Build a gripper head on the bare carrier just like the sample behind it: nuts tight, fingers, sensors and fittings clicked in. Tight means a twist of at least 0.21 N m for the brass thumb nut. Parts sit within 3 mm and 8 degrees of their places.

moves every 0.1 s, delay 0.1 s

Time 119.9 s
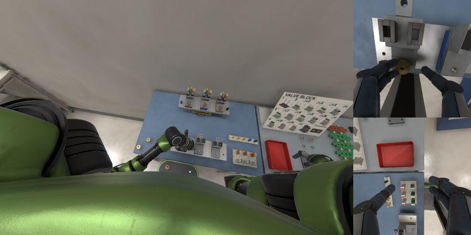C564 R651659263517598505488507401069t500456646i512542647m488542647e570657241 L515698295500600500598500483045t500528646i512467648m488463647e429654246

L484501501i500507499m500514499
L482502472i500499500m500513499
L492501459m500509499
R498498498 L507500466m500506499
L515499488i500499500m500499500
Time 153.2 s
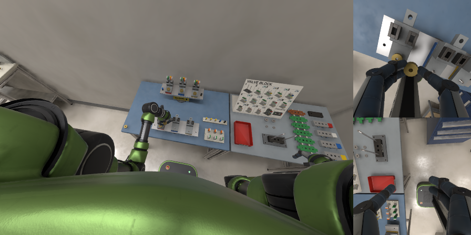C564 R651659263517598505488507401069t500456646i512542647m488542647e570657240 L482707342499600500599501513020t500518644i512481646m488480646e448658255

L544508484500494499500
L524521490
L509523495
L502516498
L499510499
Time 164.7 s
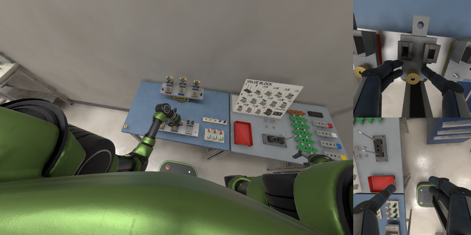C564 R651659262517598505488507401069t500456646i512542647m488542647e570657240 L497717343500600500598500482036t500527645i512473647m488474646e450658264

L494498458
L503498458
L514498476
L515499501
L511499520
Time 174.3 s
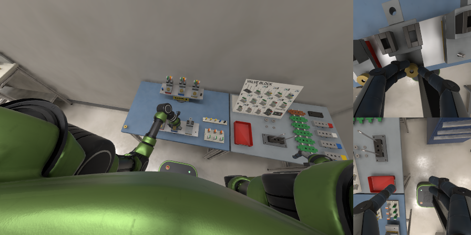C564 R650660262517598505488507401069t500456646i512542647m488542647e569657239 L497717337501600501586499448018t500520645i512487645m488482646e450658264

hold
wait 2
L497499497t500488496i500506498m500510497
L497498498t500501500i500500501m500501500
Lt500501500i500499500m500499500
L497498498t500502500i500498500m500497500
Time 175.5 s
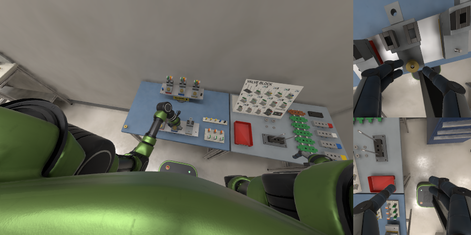C564 R651659262517598505488507401069t500456646i512542647m488542647e570657240 L497712337501600500584499446047t500534646i512470646m488470647e451658265

L466451505502495500500t500508500i500489500
L446477506502491501500t500502500
L432503506502488501500
L424520506501486502500
L421525506501485502500
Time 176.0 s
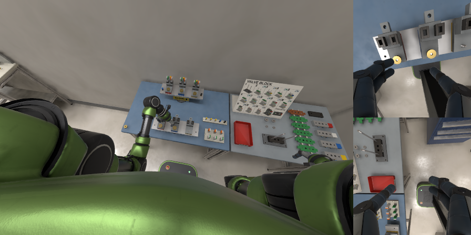C564 R651659262517598505488507401069t500456646i512542647m488542647e570657240 L479699340501600503590501456074t500546646i512455646m488455647e449658261

L421526507501485502500
L423526508501486502500
L423526507501486502500
L422526506501487502500
L421526506500488501500
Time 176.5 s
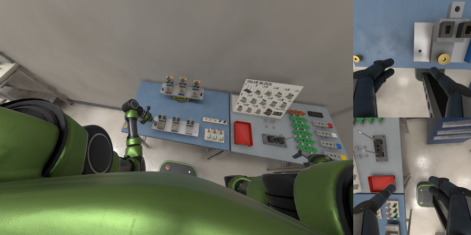C564 R651659263517598505488507401069t500456646i512542647m488542647e570657240 L445710343499600504597502476074t500546646i512455646m488455647e449658260

L421526505500489501500
L423525506499490500500
L424524505498492499500
L422525506498492499500
L423527506498492499500
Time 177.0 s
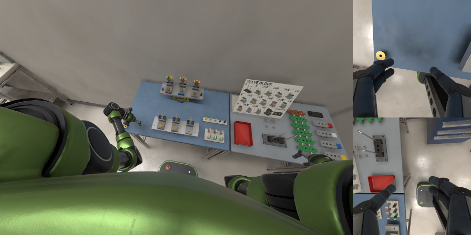C564 R651659263517598505488507401069t500456646i512542647m488542647e570657240 L412721346500600502600500491074t500546646i512455646m488455647e443657271

L437529505498493500500
L456528503499495500500
L476523501
L489515500
L497507499
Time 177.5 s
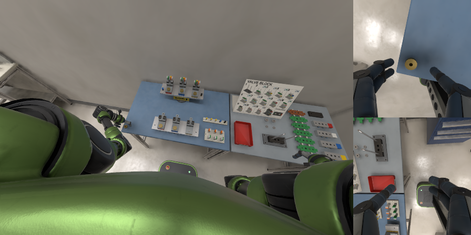C564 R651659262517598505488507401069t500456646i512542647m488542647e571657239 L391733348501600500600499499074t500546646i512455646m488455647e428652284

hold
hold
L500500499
hold
hold
hold
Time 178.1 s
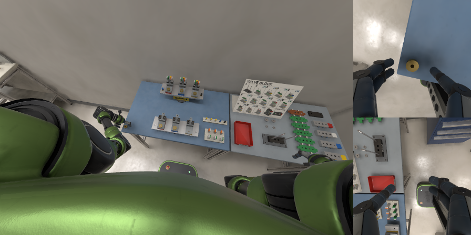C564 R651659262517598505488507401069t500456646i512542647m488542647e570657240 L391734348501600500600499499074t500546646i512455646m488455647e427651285

hold
L501499500
hold
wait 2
L502504500t500496500i500504500m500504500
L503508500t500488500i500512500m500511500
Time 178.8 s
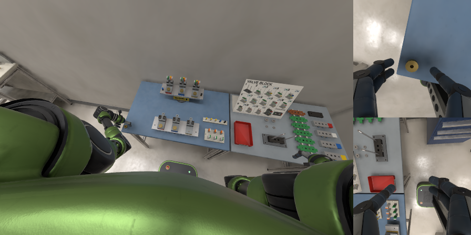C564 R651659262517598505488507401069t500456646i512542647m488542647e570657240 L391734348501600500600499499074t500546646i512455646m488455647e427651285

L503510499t500488500i500512500m500511500
L502509499t500488500i500512500m500512500
L501506498t500488500i500512500m500512500
Lt500488500i500512500m500513500
Lt500488500i500512500m500513500
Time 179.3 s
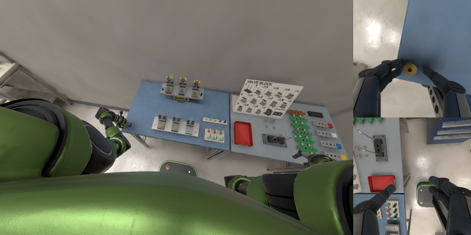C564 R651659262517598505488507401069t500456646i512542647m488542647e570657240 L392738348501600500600499499040t500529646i512472647m488471647e427651286

Lt500487500i500512500m500513500
Lt500494500i500505500m500505499
Lt500496498i500502499m500504498
Lt500491495i500506497m500508496
Lt500487494i500509496m500511496
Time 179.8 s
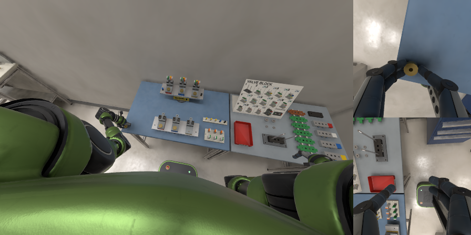C564 R651659262517598505488507401069t500456646i512542647m488542647e570657240 L392738348501600500600499499022t500520646i512480647m488480647e427651286

Lt500488495
Li500509497m500511496
L507488499t500493498i500506499m500508498
L521469498500499500500
L540456496500498500500
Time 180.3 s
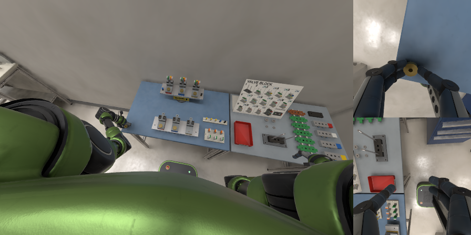C564 R651659262517598505488507401069t500456646i512542647m488542647e570657240 L393736348501600500600499499021t500519645i512481646m488480647e428651285

L558453492500497500500t500492497m500509497
L569457490500497500500t500490497i500508497m500510497
L573461490500497500500t500489496i500509497m500511496
L574464490500497499500
L574465490500497499500
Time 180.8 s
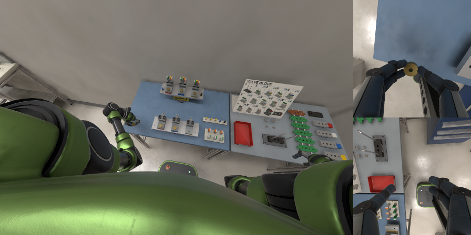C564 R651659262517598505488507401069t500456646i512542647m488542647e570657240 L418718345499600500600501503021t500519645i512481646m488481647e443657270

L574465489500496499500
L575466489501496499500
L576469489501496499500
L579473489500497498500
L580482489500497498500
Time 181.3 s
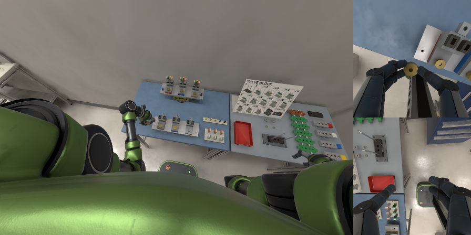C564 R651659263517598505488507401069t500456646i512542647m488542647e570657240 L451703341499600501600501509020t500519645i512481646m488481647e450658255

L581492490500496498500
L581502490500496498500
L580508489500496498500
L579513488501497498500
L578516488501497499500
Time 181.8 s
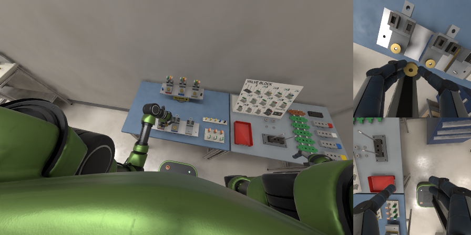C564 R651659263517598505488507401069t500456646i512542647m488542647e570657240 L486702337499600500599501514020t500519645i512481646m488481647e447657251

L579516488501497499500
L582514489500496499500
L575514490500497498500
L560516491500497498500
L539517493
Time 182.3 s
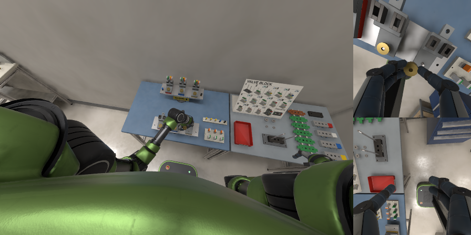C564 R651659263517598505488507401069t500456646i512542647m488542647e570657240 L519709333499600500598501519020t500519645i512481646m488481647e449658260

L519517496
L505514498
L499510499
L498506499t500493498i500506498m500508498
L498503499
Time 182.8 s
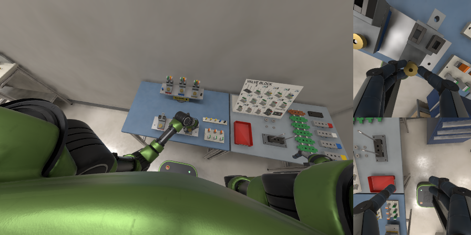C564 R651659262517598505488507401069t500456646i512542647m488542647e570657240 L526715332500600500598500520020t500519645i512481646m488481647e452658263

hold
hold
hold
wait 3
L498499499
hold
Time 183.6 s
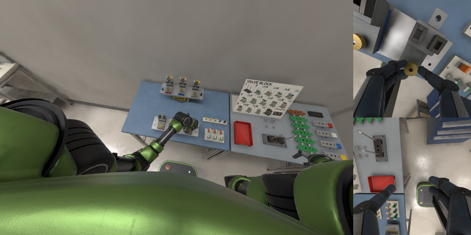C564 R651659263517598505488507401069t500456646i512542647m488542647e570657240 L526716332500600500598500520021t500519645i512481646m488481647e452658263

hold
L498500499
L496501500499500501500
L496503500
L497504500499500501500
L498505499500504500500
L498506498500511500500
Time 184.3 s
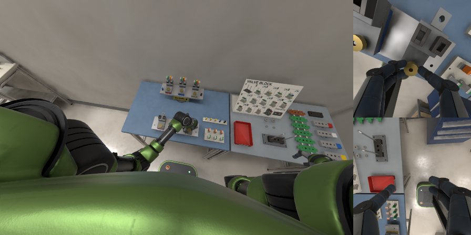C564 R651659263517598505488507401069t500456646i512542647m488542647e570657240 L525717332499600499598501520021t500519645i512481646m488481647e452658263

L498505498500517500500
L499499499500500500500t500491497i500507497m500509497
Lt500490497i500509497m500510497
Li500508497
hold
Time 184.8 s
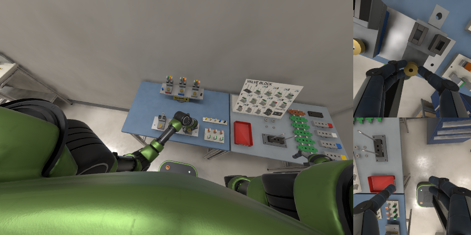C564 R651660263517598505488507401069t500456646i512542647m488542647e570657240 L525717332499600499599501515021t500519645i512482646m488481647e452658264

hold
hold
Li500507498m500509497
L500497500500498500500t500493498i500505499m500508498
L500495501500496500500
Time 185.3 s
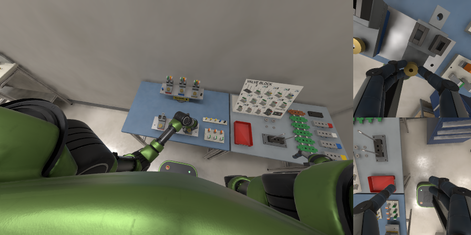C564 R651659263517598505488507401069t500456646i512542647m488542647e570657240 L525717332499600499599501515021t500519645i512482646m488481647e452658264

L500495501i500506498
hold
L499498500500499500500
hold
hold
L499499499
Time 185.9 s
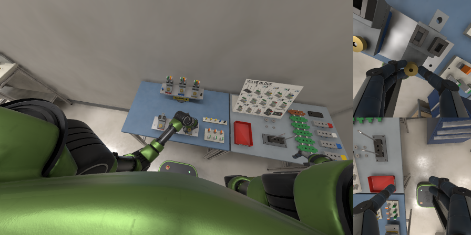C564 R651659262517598505488507401069t500456646i512542647m488542647e570657240 L525716332499600499598501519021t500519645i512482646m488481647e452658264

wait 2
L499500498
L499500497499500501500
L498502497
L498504498
L498506498500504500500
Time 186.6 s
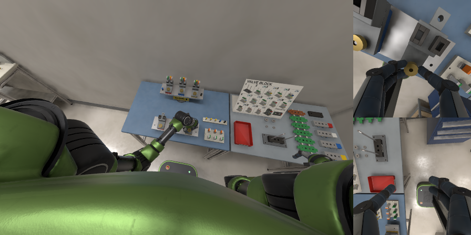C564 R651659263517598505488507401069t500456646i512542647m488542647e570657240 L525717332498600498598502519021t500519645i512482646m488481647e453657264

L498505498500510500500
L498504498500516500500
L499503498500520500500
L498503498500521500500
L498503498500521500500
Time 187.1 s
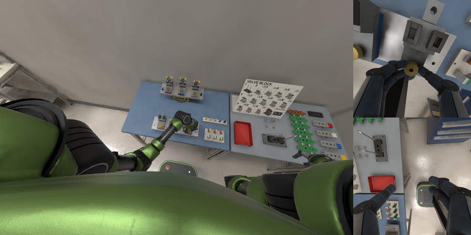C564 R651659262517598505488507401069t500456646i512542647m488542647e570657240 L525719332498600499600502500021t500520645i512482646m488481647e453657265

L498502498500517500500t500491497m500508497
L498501498499511500500t500489496i500506498m500508497
Lt500488496i500507498m500509497
Lt500487496i500508498
hold
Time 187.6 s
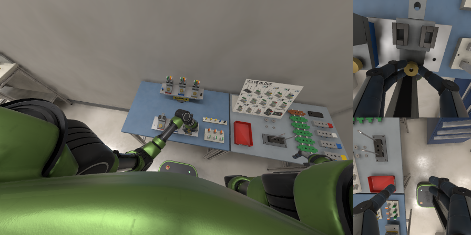C564 R650659262517598505488507401069t500456646i512542647m488542647e569657240 L525719332498600499598502481021t500520645i512482646m488482647e455657268

hold
L497499498501500498500t500494498i500504499m500505499
L496498496502500497500t500500499i500500499m500501500
L493498486502499497500t500502500i500498500m500499500
L493498475t500502500i500497500m500497500
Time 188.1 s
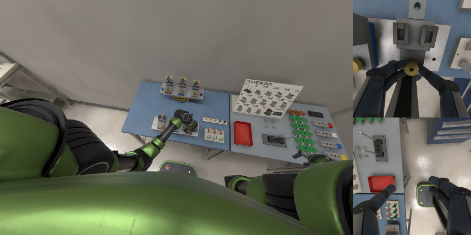C564 R650659262517598505488507401069t500456646i512542647m488542647e569657239 L525719331500600500598500481023t500522645i512481646m488482647e454657267

L504499475t500503500i500496500m500495500
L516500485t500505500i500495500m500493500
L519500504
L514500520t500503500
L510499531i500501500
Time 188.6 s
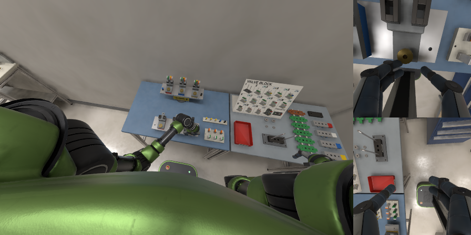C564 R651659263517598505488507401069t500456646i512542647m488542647e570657241 L529719326500600500598500482037t500526645i512469647m488475647e453658264

L507499535
L497499527i500513499
L488498515501501499500i500511499m500507499
L483499485i500504499m500511498
L487499460i500499500m500508498
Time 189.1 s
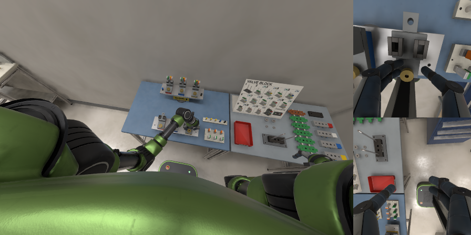C564 R651659262517598505488507401069t500456646i512542647m488542647e570657239 L528719335501600500598499482037t500527645i512475647m488471647e457657270

L500499459m500502499
L513499476m500499500
L516499503m500498501
L511499522
L508499533i500505499
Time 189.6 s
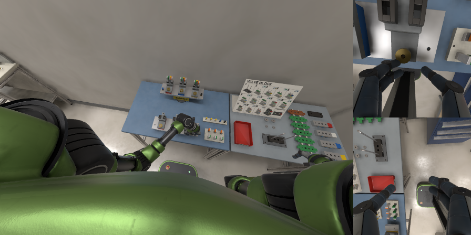C564 R651659263517598505488507401069t500456646i512542647m488542647e570657241 L530719326500600500598500482040t500527645i512466647m488474646e454658265

L506499537i500512498
L496499528i500516498
L486498515i500513498m500509499
L481499486i500503500m500512498
L485499462i500498500m500508498
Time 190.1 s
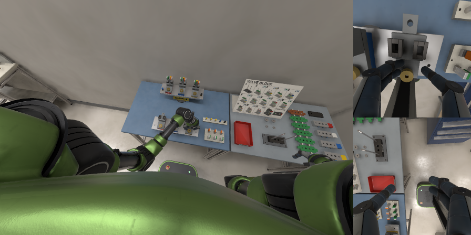C564 R651660262517598505488507401069t500456646i512542647m488542647e570657239 L528719335501600500598499482036t500527645i512477646m488471647e457657270

L499500461i500496501m500502500
L512501476m500499500
L515501500
L511501519m500498500
L508500530i500505499
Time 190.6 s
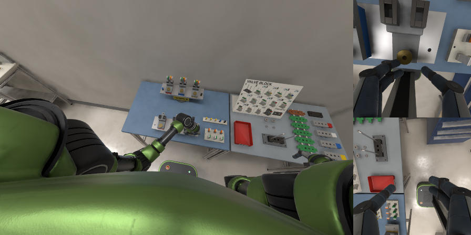C564 R651659263517598505488507401069t500456646i512542647m488542647e570657241 L529719327500600500598500482040t500527645i512467647m488474646e454658265

L507499534i500511498
L497499526i500514498
L487498513i500511498m500509499
L482499486i500502500m500512499
L486498464i500498500m500508499
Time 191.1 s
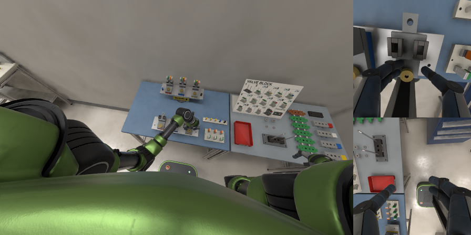C564 R651660262517598505488507401069t500456646i512542647m488542647e569657239 L528719335501600500598499482036t500527645i512477646m488471647e457657270

L500498462i500497501m500502500
L513499476m500499500
L517501500
L514502520m500498500
L510502532i500507499
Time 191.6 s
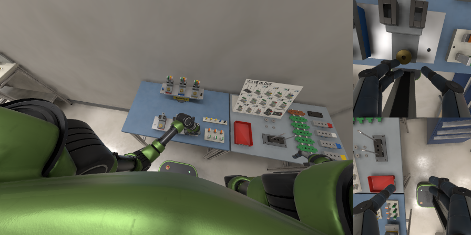C564 R651659263517598505488507401069t500456646i512542647m488542647e570657241 L530719327500600500598500482041t500527645i512465648m488475646e454658265

L506502536i500514498
L495500528i500517498
L486499516i500513498m500511499
L480501486i500502500m500513499
L482502461i500498500
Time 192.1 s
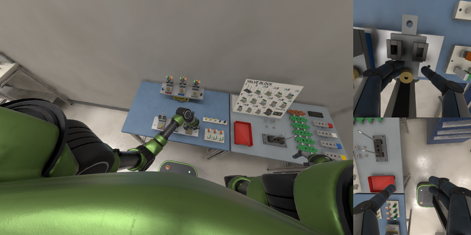C564 R651660262517598505488507401069t500456646i512542647m488542647e569657239 L528719336501600500598500482036t500527645i512478646m488471647e458657271

L496502459i500496501m500502500
L510499475m500499500
L515499501m500498500
L511499521m500498500
L508499533
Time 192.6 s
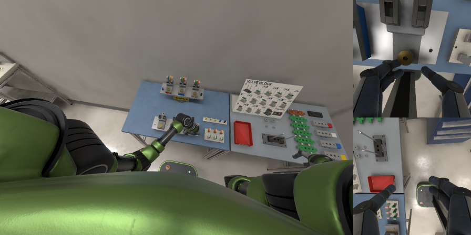C564 R651659263517598505488507401069t500456646i512542647m488542647e570657241 L529720327500600500598500482039t500527645i512468647m488475647e454658265

L506499536i500509498
L496499527i500511498
L485499513m500508499
L481498483i500501500m500509498
L486496459i500499500m500504499
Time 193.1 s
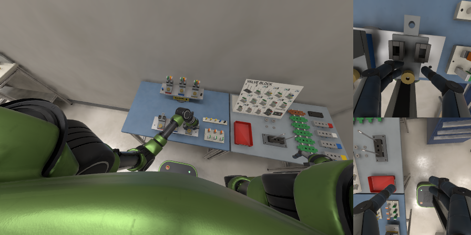C564 R650660262517598505488507401069t500456646i512542647m488542647e569657239 L527720336501600500598499482037t500527645i512475646m488472647e457657270

L501497458m500501500
L514498475
L516499501
L512500520m500499500
L509499532i500504500
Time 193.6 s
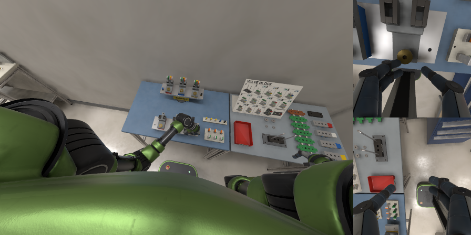C564 R651659263517598505488507401069t500456646i512542647m488542647e570657241 L529719326500600500598500482039t500527645i512467647m488474646e453658265

L507499535i500510499
L496499527i500514499
L485499514i500510498m500509499
L480501485i500502500m500511499
L483501461i500498500
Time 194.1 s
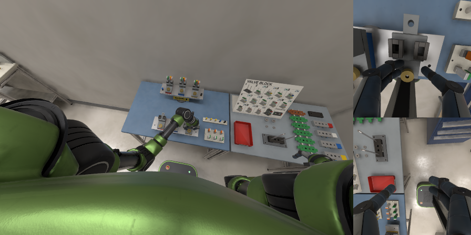C564 R651660262517598505488507401069t500456646i512542647m488542647e569657239 L527719336501600500598499482036t500527645i512477646m488472647e457657270

L498500459m500501500
L512498476
L516498501
L513500520m500499500
L510500531
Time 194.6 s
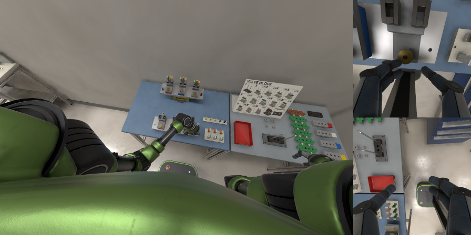C564 R651659263517598505488507401069t500456646i512542647m488542647e570657241 L529719326500600500598500482039t500527645i512468647m488474646e453658265

L508499535i500509499
L497498526i500513498
L487498517i500510499m500509499
L484499506i500502500m500511499
Li500499500m500507499
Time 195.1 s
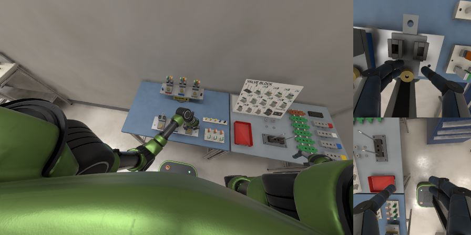C564 R651659262517598505488507401069t500456646i512542647m488542647e570657239 L527719336501600500598499482036t500527645i512476646m488472647e457657270

Li500497500m500501500
hold
hold
hold
Lm500499500
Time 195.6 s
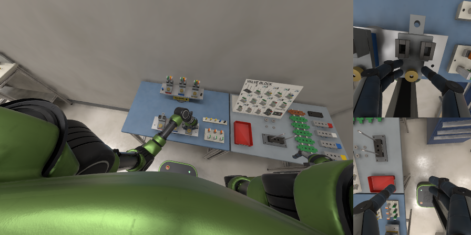C564 R651659263517598505488507401069t500456646i512542647m488542647e570657240 L526719337501600501598499481036t500527645i512474646m488474647e457657270

L499500496
L495500477
L494501460
L503501461
L514501477
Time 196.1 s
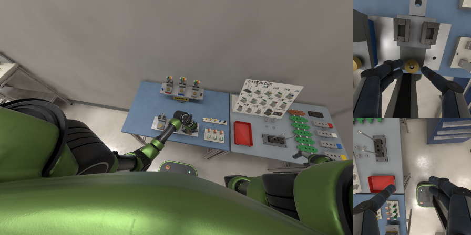C564 R650659262517598505488507401069t500456646i512542647m488542647e569657239 L525719328501600501598500481037t500527645i512473646m488474647e453657265

L516500501
L511500520
L508499532i500505500
L506499536i500511499
L497499527i500514499
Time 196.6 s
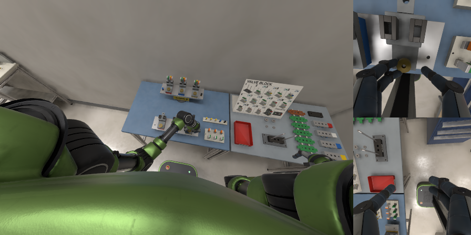C564 R651659263517598505488507401069t500456646i512542647m488542647e570657240 L530720331500600500598500482043t500527645i512466647m488469647e456657268

L487500514i500509499m500509499
L482500484i500501500m500511498
L485500461i500498500
L499500459m500501500
L512500476i500498500
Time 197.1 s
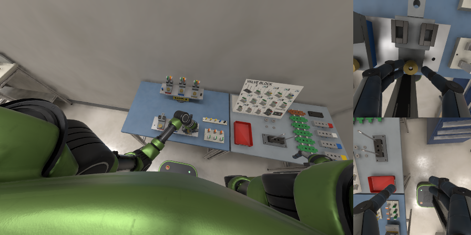C564 R650659262517598505488507401069t500456646i512542647m488542647e569657239 L525720328501600501598499482035t500527645i512475646m488476646e453657265

L516500501m500498501
L511500520
L508499532m500499500
L506499536i500512499
L495499528i500514498
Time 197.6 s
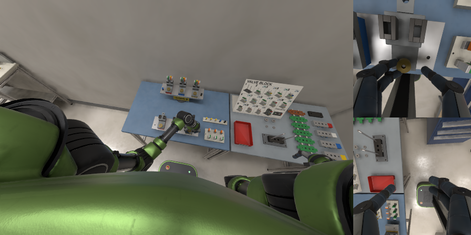C564 R651659263517598505488507401069t500456646i512542647m488542647e570657240 L530720331500600500598500482043t500527645i512466647m488469647e456657268

L485499515i500509499m500509499
L480499486i500501500m500511498
L483498461i500498500m500505499
L499497459m500501500
L514497474i500498500
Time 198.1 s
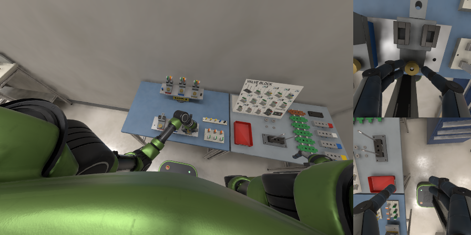C564 R650659262517598505488507401069t500456646i512542647m488542647e569657239 L524720329501600500598499482035t500527645i512475646m488475646e453657265

L518499500m500498500
L514501520m500499500
L510500532
L507500535i500511499
L497499528i500514498
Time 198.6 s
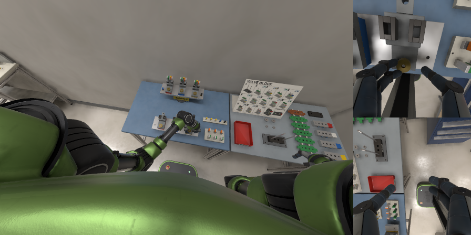C564 R651659263517598505488507401069t500456646i512542647m488542647e570657240 L530720331500600500598500482044t500527645i512465647m488468647e456657268

L487500514i500510499m500510499
L482500485i500502500m500512499
L485500459i500498500m500508499
L499500458m500502500
L513501474i500498500m500499500
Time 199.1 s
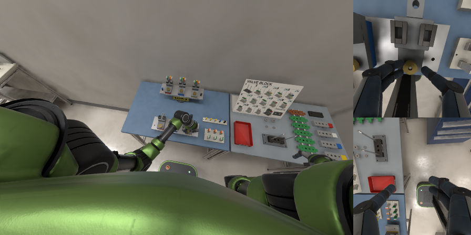C564 R650660262517598505488507401069t500456646i512542647m488542647e569657239 L525720328501600501598499482035t500527645i512474646m488476646e454657265

L516501501
L512501520m500498500
L508499532i500506500
L506498536i500512499
L496499527i500516498
